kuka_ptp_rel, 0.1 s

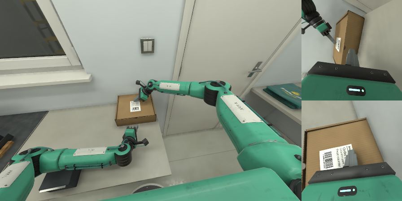R joints 82 20 -101 67 -57 39 -60, 735 24 100, 14 69 -71, 99 -9 10, 0. L joints 48 33 -94 126 -21 -79 2, 498 27 81, 88 -27 -39, -41 0 -91, 0. Torso joints 631. Base. Camera 137 -12 647, 72 -11 -69, -15 -99 0

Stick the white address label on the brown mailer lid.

R: GRIP(2.9)
L: PTP_REL {A1 -0.48, A2 -0.02, A3 -0.24, A4 -0.41, A5 -0.69, A6 0.27, A7 0.30}
L: GRIP(3.4)
